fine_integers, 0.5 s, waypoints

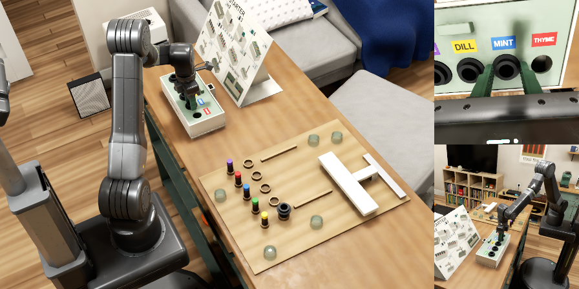R 424 427 88, 0 0 -100, -1 -100 0, 40. Base. Camera 7 -916 1432, 23 62 -75, 90 -43 -8
42432,42726,8826,31411,-233,13,3982,0,0,0

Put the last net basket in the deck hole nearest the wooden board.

42810,40269,12685,31395,454,-1,3982,19,-17,1
